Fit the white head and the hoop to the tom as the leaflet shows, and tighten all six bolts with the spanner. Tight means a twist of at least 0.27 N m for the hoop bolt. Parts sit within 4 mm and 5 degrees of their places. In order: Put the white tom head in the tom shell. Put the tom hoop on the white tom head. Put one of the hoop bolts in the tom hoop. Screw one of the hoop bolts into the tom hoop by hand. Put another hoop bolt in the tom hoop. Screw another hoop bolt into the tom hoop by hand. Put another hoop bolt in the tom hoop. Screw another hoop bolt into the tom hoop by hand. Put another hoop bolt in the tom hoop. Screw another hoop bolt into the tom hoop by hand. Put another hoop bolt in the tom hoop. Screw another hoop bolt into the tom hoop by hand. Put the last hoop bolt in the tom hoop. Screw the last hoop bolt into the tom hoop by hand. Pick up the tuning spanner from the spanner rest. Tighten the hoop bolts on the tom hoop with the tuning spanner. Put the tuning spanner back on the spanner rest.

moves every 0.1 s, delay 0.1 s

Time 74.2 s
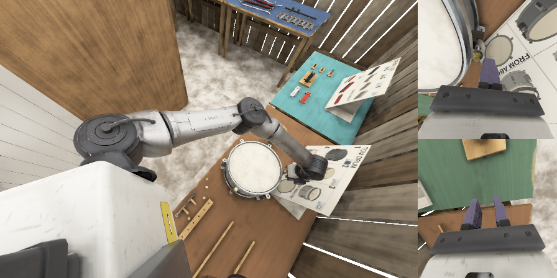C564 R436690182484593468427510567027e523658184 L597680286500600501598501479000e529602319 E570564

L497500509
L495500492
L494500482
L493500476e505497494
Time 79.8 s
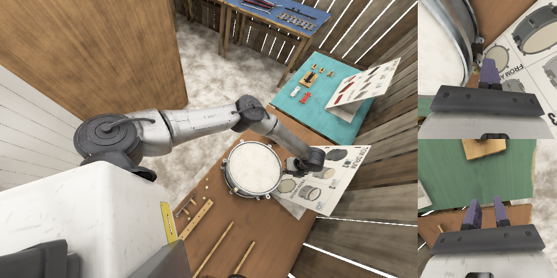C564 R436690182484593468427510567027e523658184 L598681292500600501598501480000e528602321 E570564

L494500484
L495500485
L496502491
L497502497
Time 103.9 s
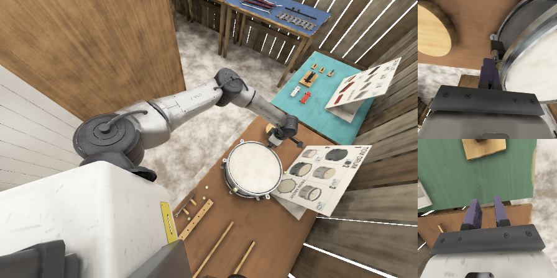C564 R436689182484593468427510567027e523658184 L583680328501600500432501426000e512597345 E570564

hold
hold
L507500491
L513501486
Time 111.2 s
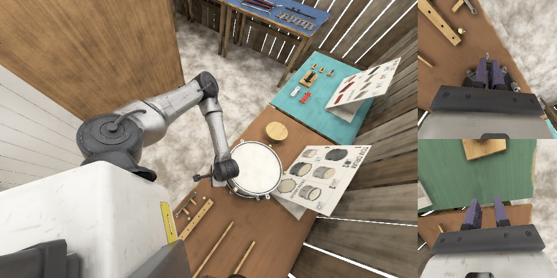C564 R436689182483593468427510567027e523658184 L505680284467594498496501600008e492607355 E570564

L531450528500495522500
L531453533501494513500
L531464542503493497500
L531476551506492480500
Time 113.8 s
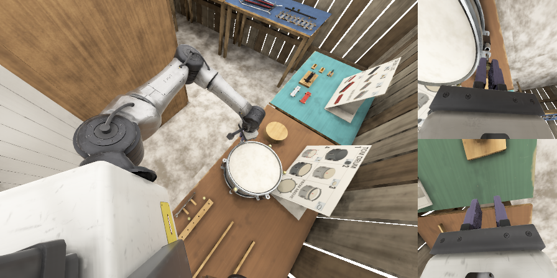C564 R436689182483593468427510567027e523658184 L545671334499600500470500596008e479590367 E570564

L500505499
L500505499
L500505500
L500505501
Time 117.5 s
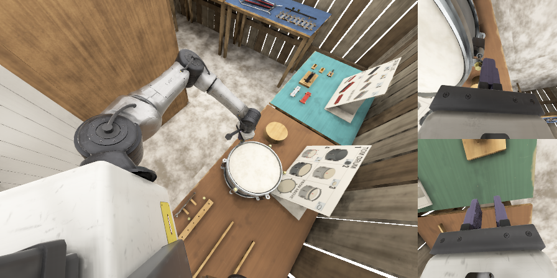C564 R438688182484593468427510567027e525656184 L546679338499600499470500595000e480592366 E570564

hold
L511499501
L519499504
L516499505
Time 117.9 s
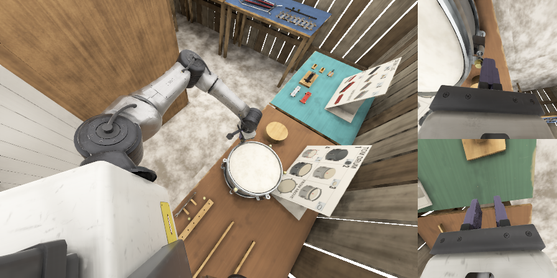C564 R438688182483593468427510567027e525656184 L548679339498600499470500595000e481592365 E570564

L504499504
L481500499
L468500493
L476500490
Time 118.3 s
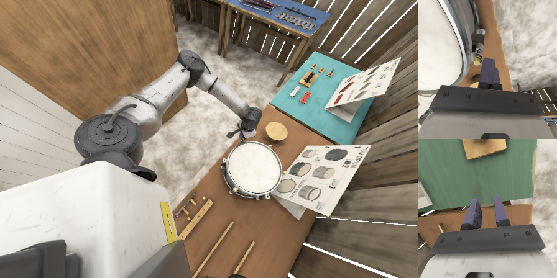C564 R436690182484593468427510567027e523658184 L544680339499600499470500595000e479594366 E570564

L494500493
L510500498
L518500503
L524500504
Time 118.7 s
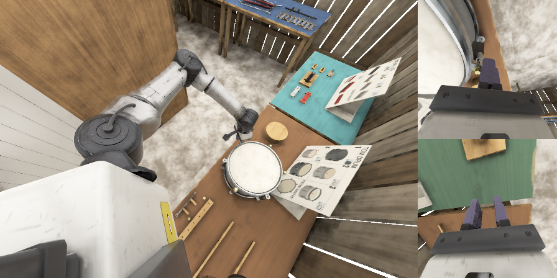C564 R438688182483593468427510567027e525656184 L544678338499600499470500595000e478592367 E570564

L523500505
L515499505
L503499503
L482500498
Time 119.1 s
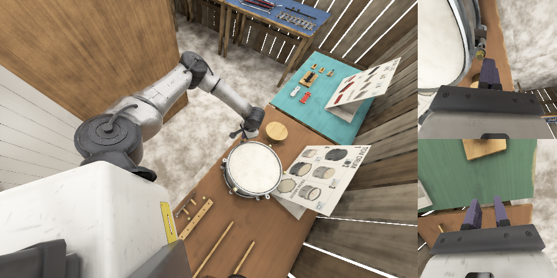C564 R436689182484593468427510567027e523658184 L549680340499600499470500596000e482595365 E570564

L468501492
L477501491
L494501493
L510500498
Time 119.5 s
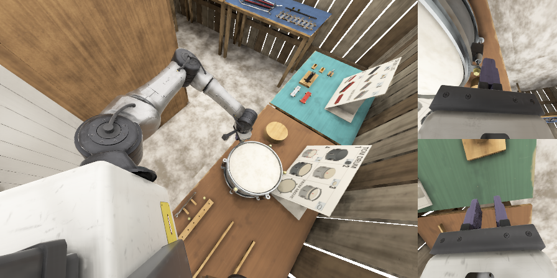C564 R436689182483593468427510567027e523658184 L540680337499600499470500595000e475594367 E570564

L518500502e517499495
L524500504
L524500505
L515499504
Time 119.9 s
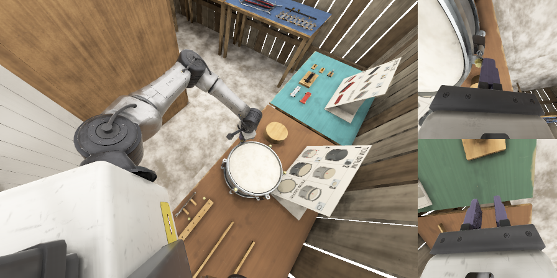C564 R438688182484593468427510567027e525656184 L548679339498600500470500595000e482592365 E570564

L503499503
L482500499
L468501493
L476501490
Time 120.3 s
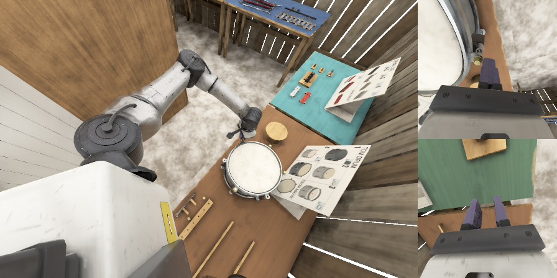C564 R436690182484593468427510567027e523658184 L544680339499600499470500595000e480594365 E570564

L494500493
L510500498
L519500503
L524499504
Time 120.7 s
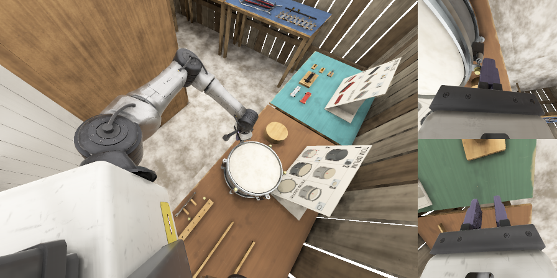C564 R438688182483593468427510567027e525656184 L544679337499600500470500595000e478592367 E570564

L524499504
L516499504
L504499503
L482500498
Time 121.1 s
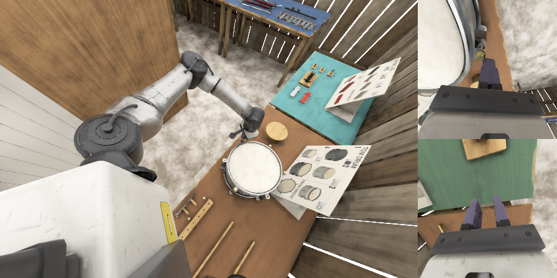C564 R436689182484593468427510567027e523658184 L549680339499600499470500596000e482594364 E570564

L468501492
L476500491
L495500493
L510500498
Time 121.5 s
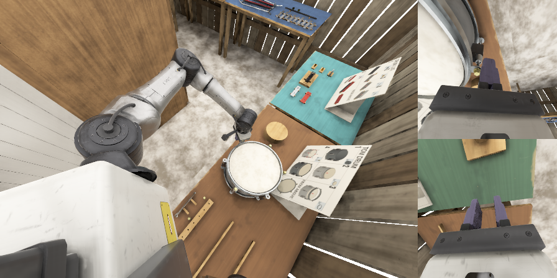C564 R436689182483593468427510567027e523658184 L540680337499600499470500595000e475594367 E570564

L519501502
L524500504
L523500504
L515500504
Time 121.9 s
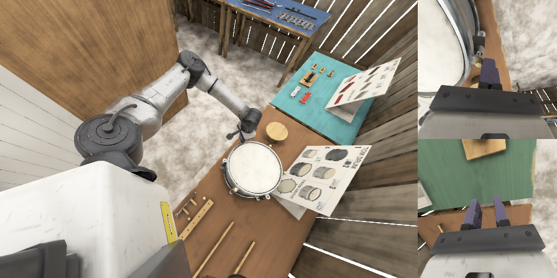C564 R438688182484593468427510567027e525656184 L548679339498600500470500595000e481593365 E570564

L504500503
L484500498
L468500492
L476500491e486494506
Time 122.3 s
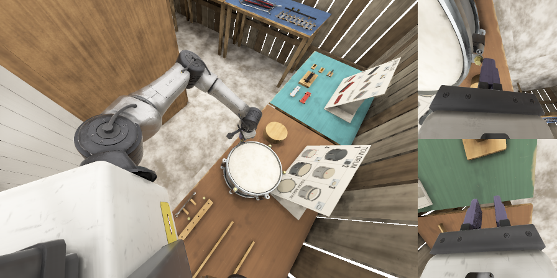C564 R436690182484593468427510567027e523658184 L544680339499600499470500596000e479594365 E570564

L494500493e500497501
L511500498
L519500502
L525500503
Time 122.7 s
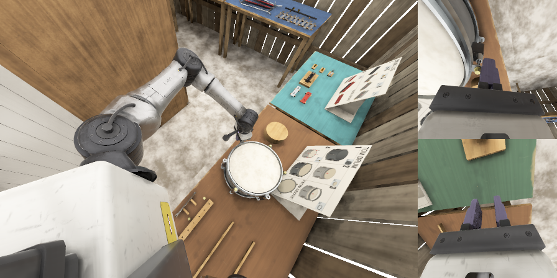C564 R438688182483593468427510567027e525656184 L544678337499600500470500595000e478592367 E570564

L524500504
L516500504
L504499503
L484499497
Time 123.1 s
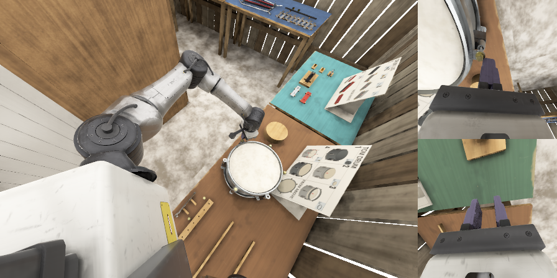C564 R438688182484593468427510567027e525656184 L551679339499600499470500596000e484592365 E570564

L469500492
L477501491
L495500493
L510500498
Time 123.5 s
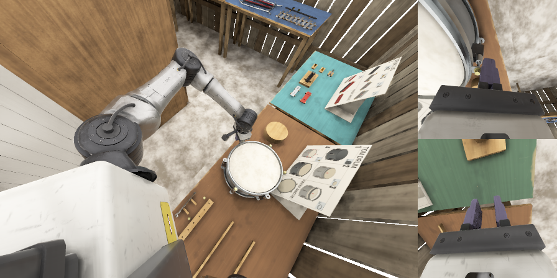C564 R436689182483593468427510567027e523658184 L540680337499600499470500595000e476593367 E570564

L518500501
L516500501
hold
hold
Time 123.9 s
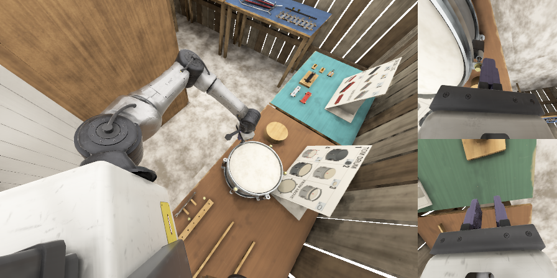C564 R438688182483593468427510567027e525656184 L545679338498600500470500595000e480592366 E570564

hold
L504491502
L503482504
L497475498500500498500
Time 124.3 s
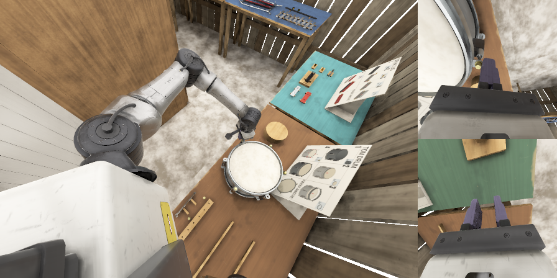C564 R436689182483593468427510567027e523658184 L544678338499600499470500596000e478593366 E570564

L488477487501500496527
L479486471503500492500
L472497458504499490500
L468504449504499491500
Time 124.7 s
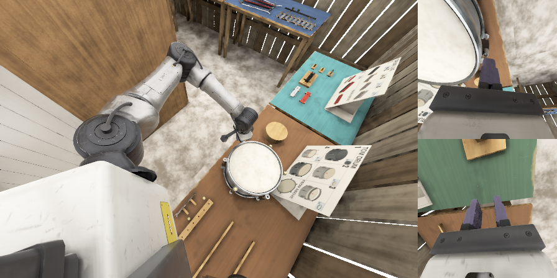C564 R436689182483593468427510567027e523658184 L538670330507600503470500595000e472590369 E570564

L467504446503500492500e501514496
L466503446500500498500e510515493
L465504447497499506500
L464509447495499511500
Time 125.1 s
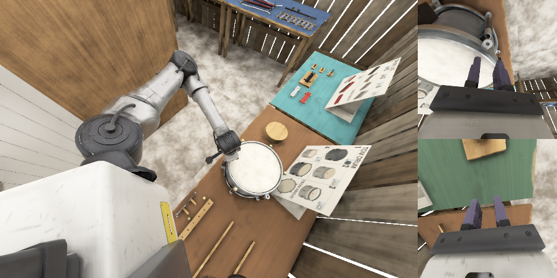C564 R436690182483593468427510567027e523658184 L523671307514599505469499595027e472596367 E570564

L463515448495500514500
L466525451496500510500
L471534455
L471538457
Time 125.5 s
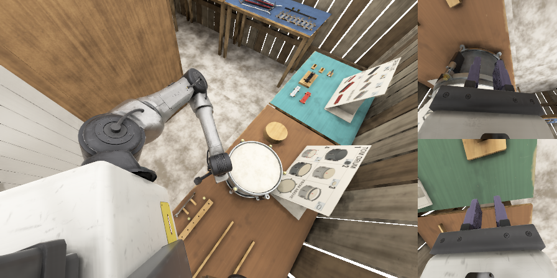C564 R436690182484593468427510567027e523658184 L508680285499600499469501595027e481608360 E570564

L472537458
L475533463
L479527469
L485519478
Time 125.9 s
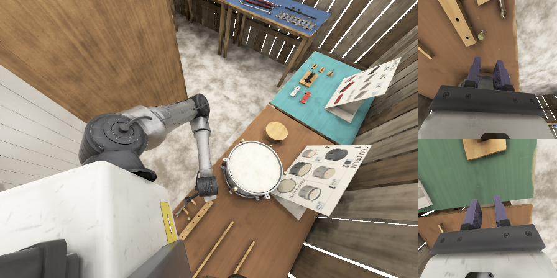C564 R436689182483593468427510567027e523658184 L497695268499600499469500595027e484627347 E570564

L490512485
L495506493500499500500
hold
hold
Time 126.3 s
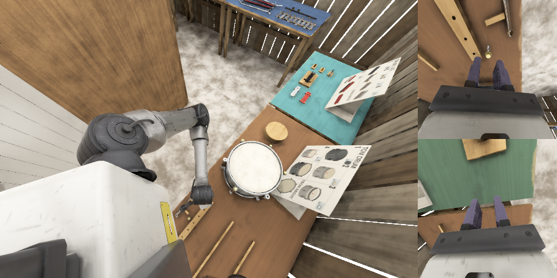C564 R436690182483593468427510567027e523658184 L493700262499600499468501595027e484634340 E570564

hold
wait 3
L500500501
hold
hold
